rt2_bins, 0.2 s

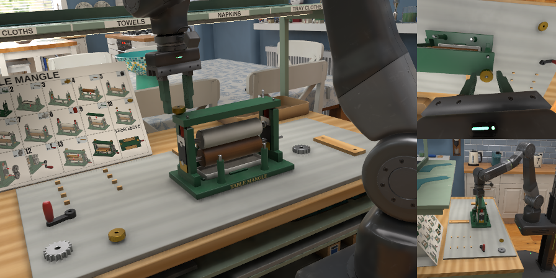R 531 141 983, -1 -1 -100, -15 99 -1, 45. Base. Camera -240 480 1184, 84 -44 -32, -49 -87 -7

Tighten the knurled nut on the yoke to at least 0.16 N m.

0 128 128 128 128 128 176 150 128 128 128
